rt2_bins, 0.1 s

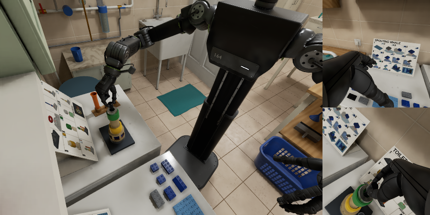R 530 -282 1124, 0 17 -99, 100 4 0, 6, tips 13 26 104, 14 52 105, 5 38 52, -9 35 47, -18 35 43. L 463 280 1257, 21 -61 -77, -94 -34 1, 81, tips 13 10 103, 18 -89 104, 3 -90 105, -11 -90 102, -24 -88 86. Base. Camera 750 148 1581, -56 -42 -71, -67 74 9

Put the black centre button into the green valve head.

0 128 128 126 128 128 128 255 128 128 128 128 128 128 128 128 128 128 128 128 128 128 128 128 128 128 128 128 128 0 128 128 128 128 128 128 128 128 128 128 128 128 128 128 128 128 128 128
